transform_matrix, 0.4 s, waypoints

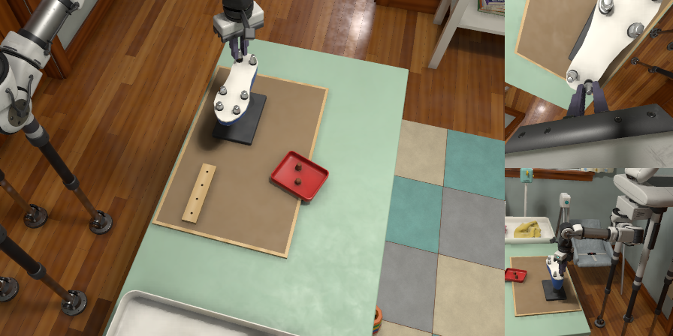R 715 291 190, 0 -1 -100, -78 -63 0, 15. Camera 865 -550 1051, -7 51 -86, 99 14 0
matrix: 0.625 -0.781 -0.002 0.715 -0.781 -0.625 -0.005 0.291 0.003 0.005 -1.000 0.190; gripper: 0.015

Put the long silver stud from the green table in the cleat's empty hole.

matrix: 0.625 -0.780 -0.002 0.715 -0.780 -0.625 -0.005 0.292 0.003 0.005 -1.000 0.183; gripper: 0.000
